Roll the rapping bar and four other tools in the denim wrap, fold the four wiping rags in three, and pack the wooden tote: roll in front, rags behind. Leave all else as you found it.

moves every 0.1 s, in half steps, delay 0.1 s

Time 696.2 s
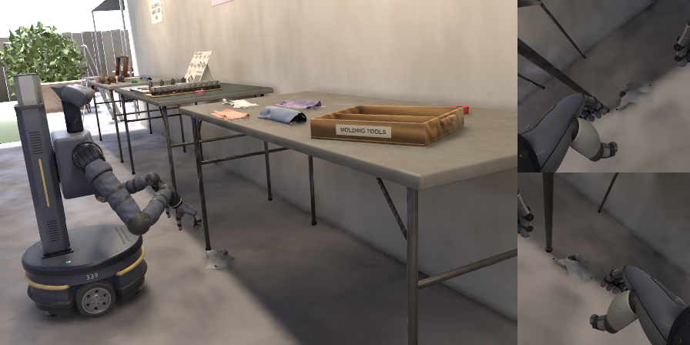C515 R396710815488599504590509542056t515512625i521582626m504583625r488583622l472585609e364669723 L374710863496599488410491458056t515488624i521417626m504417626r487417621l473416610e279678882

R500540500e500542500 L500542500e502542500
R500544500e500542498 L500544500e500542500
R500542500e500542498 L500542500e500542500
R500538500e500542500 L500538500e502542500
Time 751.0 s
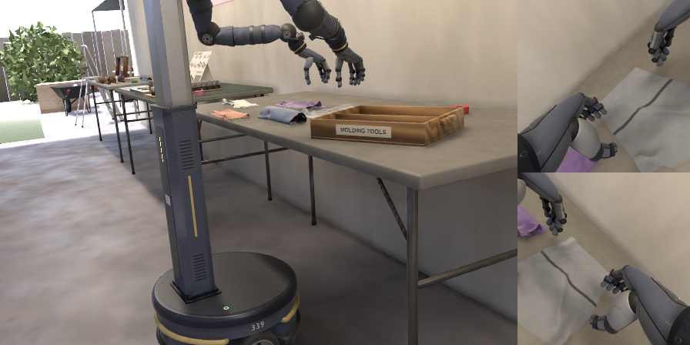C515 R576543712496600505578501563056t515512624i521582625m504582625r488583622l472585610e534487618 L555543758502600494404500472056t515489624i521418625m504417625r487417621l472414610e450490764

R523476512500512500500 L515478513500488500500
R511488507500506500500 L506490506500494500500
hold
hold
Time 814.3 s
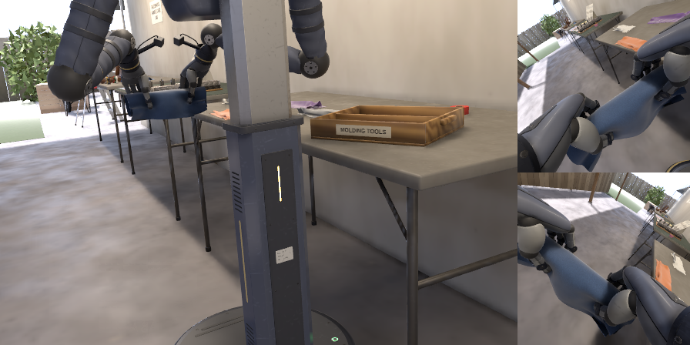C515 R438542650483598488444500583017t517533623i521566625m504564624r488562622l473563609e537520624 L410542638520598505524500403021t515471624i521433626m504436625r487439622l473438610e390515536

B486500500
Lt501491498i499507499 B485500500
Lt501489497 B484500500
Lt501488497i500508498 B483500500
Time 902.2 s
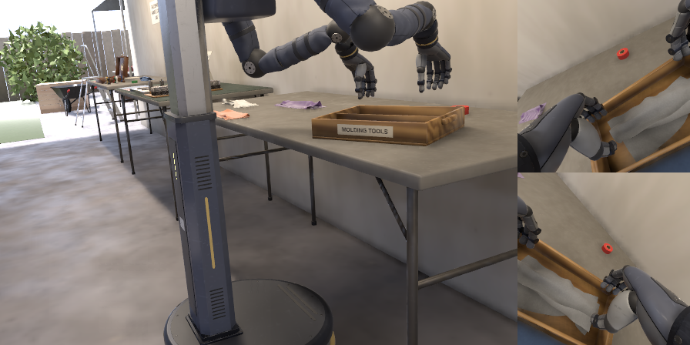C515 R616543613496600504565499576052t515513625i521580625m504580626r487581622l472582609e558501527 L578546645504600495436499424051t515486625i521420625m504420625r487420622l472418609e494519672

L500482502
L500494500
hold
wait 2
B500500504
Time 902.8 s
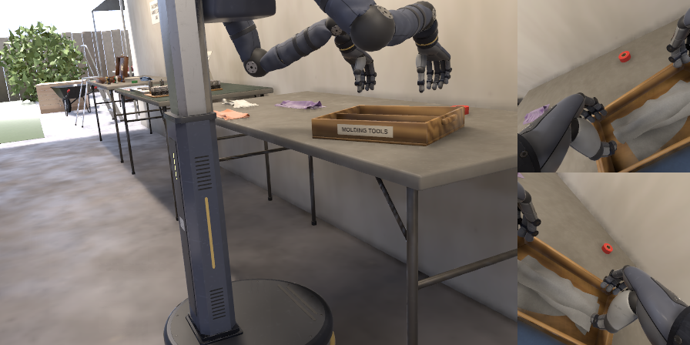C515 R616543613496600504565499576052t515513625i521580625m504580626r487581622l472582609e558501527 L578543645504600495436499424051t515486625i521420625m504420625r487420622l472418609e496519671

B500500510
B500500518
R500500500498500500500 B500500525
R498500502 B500500532
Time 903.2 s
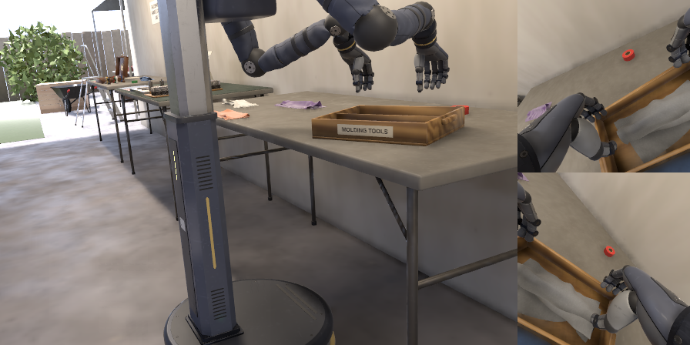C515 R615543618495600504562499578052t515513625i521580625m504580626r487581622l472582609e560501529 L577543649504600495438499421051t515486625i521420625m504420625r487420622l472418609e494519672

L498500502 B500500539
B500500544
R500500502 B500500550
L500500502 B500500555
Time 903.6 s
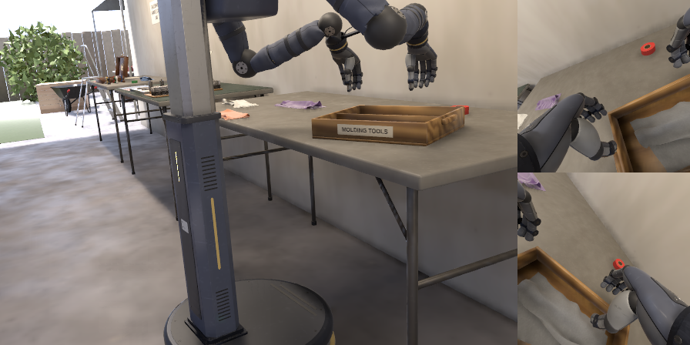C515 R612543635495600503552500585052t515513625i521580625m504580626r487581622l472582609e568501539 L571543661504600496448499415051t515486625i521420625m504420625r487420622l472418609e486519674

R500500502500498500500 B500500561
B500500565
B500500570
R498500500 L498498500 B500500573
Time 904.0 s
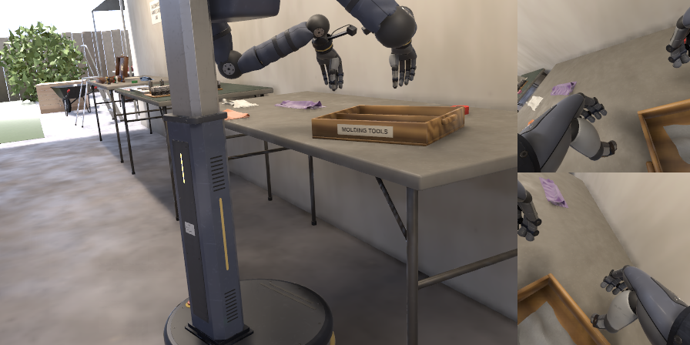C515 R605543661494600502535500594052t515513625i521580625m504580626r487581622l472582609e578501557 L559543678505600497465499406051t515486625i521420625m504420625r487420622l472418609e474519675

B500500577
L498500500 B500500580
B500500583
B500500584
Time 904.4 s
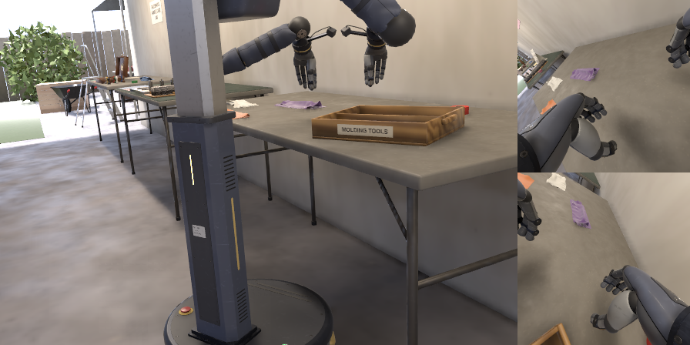C515 R588543689494600501513500599052t515513625i521580625m504580626r487581622l472582609e586501582 L539543696506600498487499401051t515486625i521420625m504420625r487420622l472418609e458519674

B500500586
R498498500 B500500586
B500500587
B500500586
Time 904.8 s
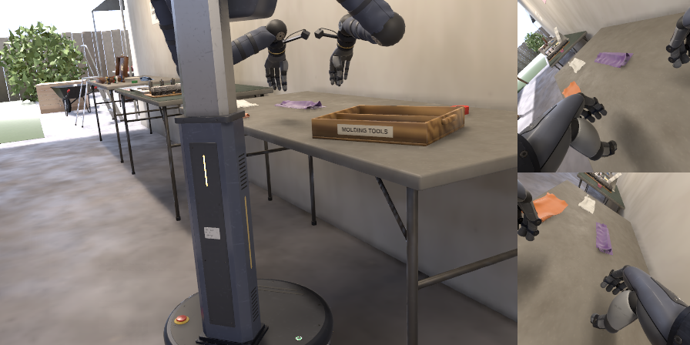C515 R563543716494600499487500599052t515513625i521580625m504580626r487581622l472582609e588501611 L514543710506600499512499401051t515486625i521420625m504420625r487420622l472418609e441519668

R500500500 B500500586
B500500584
B500500582
B500500579
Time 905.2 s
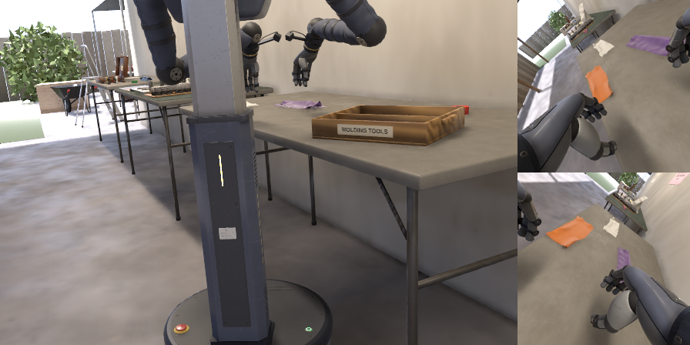C515 R532543735495600498463500593052t515513625i521580625m504580626r487581622l472582609e582501640 L486543717506600501537499407051t515486625i521420625m504420625r487420622l472418609e426519658

B500500577
B500500573
B500500569
B500500564
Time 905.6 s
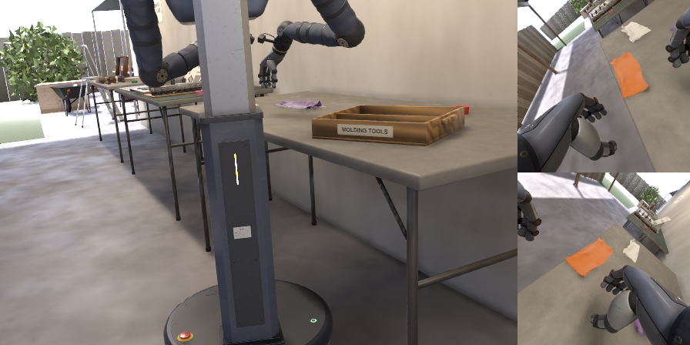C515 R501543745495600497443500582052t515513625i521580625m504580626r487581622l472582609e571501664 L461543717506600502557499418051t515486625i521420625m504420625r487420622l472418609e415519646

R502500498 B500500559
B500500554
B500500548
B500500542
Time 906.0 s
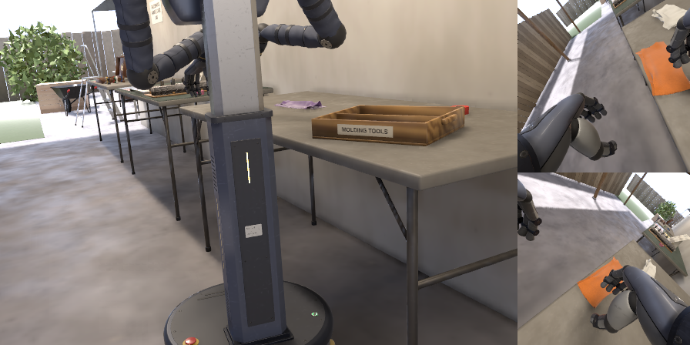C515 R477543747496600496430500571052t515513625i521580625m504580626r487581622l472582609e559501681 L442543713505600503570499428051t515486625i521420625m504420625r487420622l472418609e408519635

L502500500 B500500536
R502500500 B500500530
B500500523
B500500516
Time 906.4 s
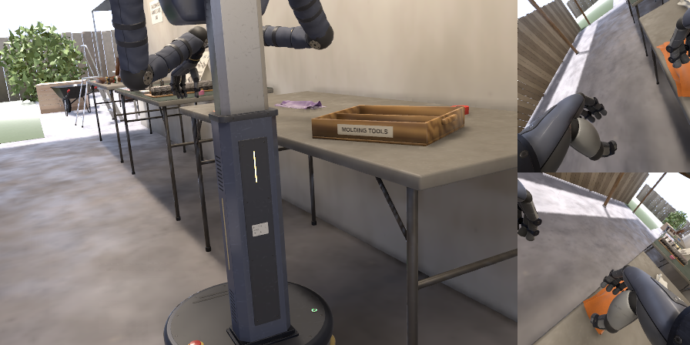C515 R463543747497600495423500564052t515513625i521580625m504580626r487581622l472582609e550501690 L431543709505600504577499436051t515486625i521420625m504420625r487420622l472418609e406519627

R502498500500502500500 L502498502 B500500509
B501500503
R502500500 B506500500
L500500500 B514500500
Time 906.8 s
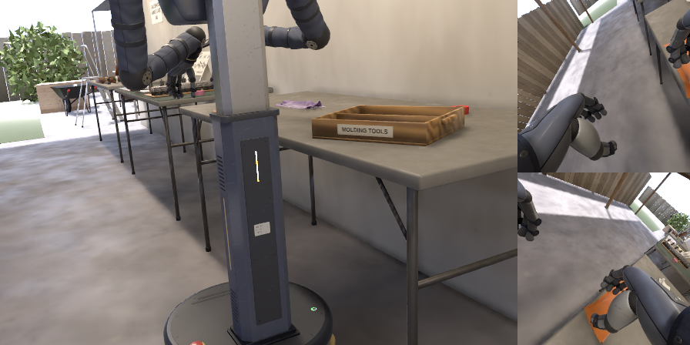C515 R459542747497600495422500563052t515513625i521580625m504580626r487581622l472582609e548501692 L429543709505600504578499438051t515486625i521420625m504420625r487420622l472418609e405519626

L498502502 B523500500
B532500500
B540500500
B546500500
